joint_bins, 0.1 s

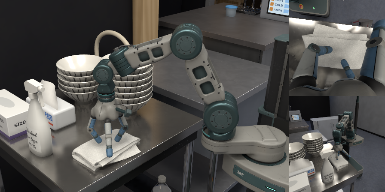R joints 44 12 20 101 0 59 -17, 400 -434 882, 0 0 -100, 78 -62 0, 44, tips 0 -32 158, 124 0 138, 0 31 158, -124 0 138. Torso joints 518. Camera 1116 430 1583, -65 -62 -43, -69 72 1

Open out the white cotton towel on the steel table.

129 127 120 140 128 125 117 37 128 134 125 126 128 129 128 116 122 130 128 129 128
